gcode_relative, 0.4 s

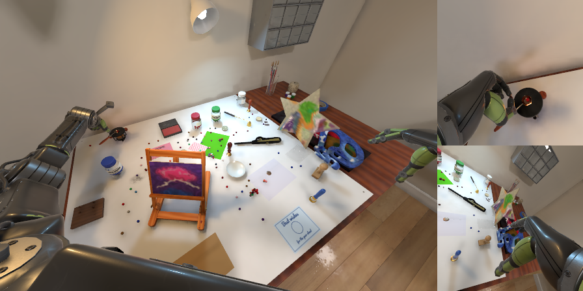R 421 -404 267, 17 2 -98, 97 18 17, 96, tips 15 -12 123, 21 106 124, 4 106 125, -13 107 122, -28 104 102. L 564 686 80, 22 3 -98, -50 -86 -14, 0, tips 18 -35 106, 19 -55 108, 7 -44 68, -10 -41 60, -21 -40 54. Base. Head 10 48. Camera 100 14 592, 66 12 -74, 17 -98 0

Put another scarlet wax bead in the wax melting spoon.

T1 G91 G1 X0.0 Y-0.3 Z-0.1
T2 G91 G1 X19.2 Y-12.7 Z-7.6 A1.7 B-0.4 C-0.1 S0.0
